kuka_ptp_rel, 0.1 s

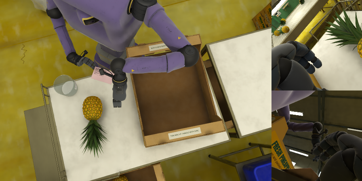R joints 22 9 -63 63 -6 64 35, 329 96 5, 10 99 -8, 1 8 100, 58, tips 17 4 105, 26 77 107, 7 77 107. L joints 113 68 -106 127 62 -88 89, 434 343 211, 1 0 -100, -87 -50 -1, 42, tips 16 -11 106, 26 -69 106, 7 -69 106. Torso joints 588. Camera 530 497 1228, -16 -9 -98, -49 87 0

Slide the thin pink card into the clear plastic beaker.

R: PTP_REL {A1 0.20, A2 -0.87, A3 -0.06, A4 -0.98, A5 -0.09, A6 0.11, A7 -0.17}
R: GRIP(58.1)
L: PTP_REL {A1 0.26, A2 0.27, A3 0.32, A4 -0.94, A5 0.53, A6 0.18, A7 -1.63}
L: GRIP(41.8)
